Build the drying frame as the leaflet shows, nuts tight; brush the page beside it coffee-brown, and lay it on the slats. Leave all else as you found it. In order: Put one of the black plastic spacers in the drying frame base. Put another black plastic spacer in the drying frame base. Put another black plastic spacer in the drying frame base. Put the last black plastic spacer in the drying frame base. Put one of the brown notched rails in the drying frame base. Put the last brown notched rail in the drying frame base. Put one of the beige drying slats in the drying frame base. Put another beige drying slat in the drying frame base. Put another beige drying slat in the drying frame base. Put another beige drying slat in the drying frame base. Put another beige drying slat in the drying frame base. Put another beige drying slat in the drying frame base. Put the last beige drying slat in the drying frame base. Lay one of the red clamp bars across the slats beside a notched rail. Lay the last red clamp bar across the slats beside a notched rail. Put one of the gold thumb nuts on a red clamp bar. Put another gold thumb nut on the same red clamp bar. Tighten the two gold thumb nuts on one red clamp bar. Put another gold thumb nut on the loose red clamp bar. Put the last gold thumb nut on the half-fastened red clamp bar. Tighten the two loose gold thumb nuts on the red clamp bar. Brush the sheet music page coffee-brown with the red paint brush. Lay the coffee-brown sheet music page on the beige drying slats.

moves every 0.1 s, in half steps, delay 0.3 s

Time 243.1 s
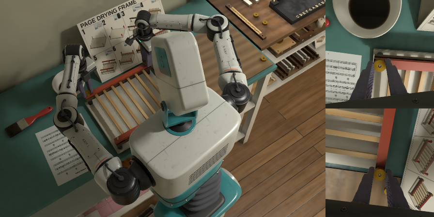C557 R476837532500600501444499583025e548762512 L411837490500600500569500572026e416772415

R501500498500608500500 L501500498500610500500
R501500498500610500500 L501500498500610500500
R502500497501610503500 L500500500500610500500
R502500497501602503500 L500498500500604500500e500494500
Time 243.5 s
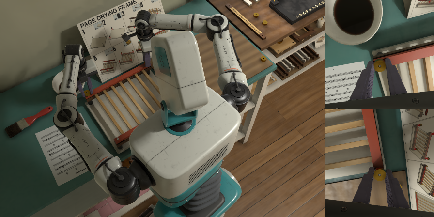C557 R476837532500600501484499599025e548762512 L411837490500600500593500536025e416772415

R502500497500564500500 L500498500500566500500
R502500497498524499500
hold
hold
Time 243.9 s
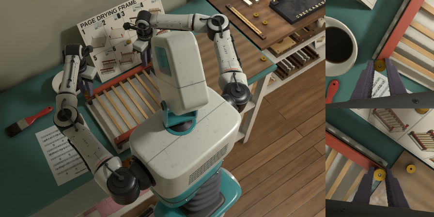C557 R476837532499600501556499583025e549762512 L412837490500600500593500462025e416771415

hold
R501498496498546499500 L498498499502548501500
R501498496498592499500 L498498499502594501500
R501498496497610501500e498492499 L498498499500610500500
R501498496499610502500 L500498500499612502500
